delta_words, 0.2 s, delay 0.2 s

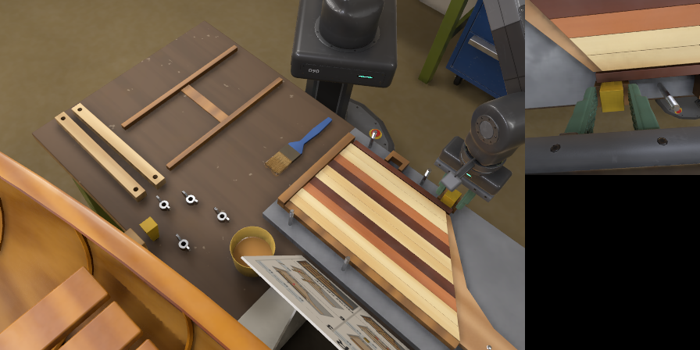R 374 787 445, 0 100 0, -72 0 70, 34. Base. Camera 846, 2 85 53, 100 -2 0

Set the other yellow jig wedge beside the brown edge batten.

R left 35 up 34 near 4 tipaway 0 open 5 B500500500
